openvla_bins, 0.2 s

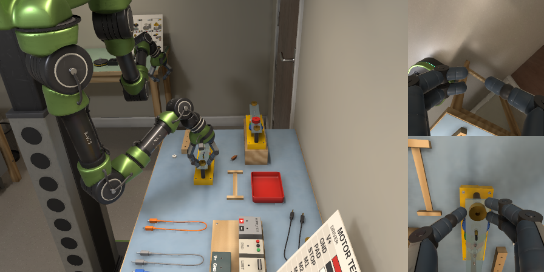R -4 94 1310, 3 85 53, -100 6 -4, 26, tips 0 -22 145, 12 21 147, -12 21 147. L -230 -297 1906, 5 86 51, 88 -28 38, 22, tips 0 20 130, 12 -19 130, -12 -19 131. Base. Camera 851, -5 -86 -51

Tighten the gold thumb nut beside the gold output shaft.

128 128 128 128 128 128 53 128 128 128 128 128 128 128 128 128 128 128 128 128 128 128 45 128 128 128 128 128 128 128 128 128 128 128 128
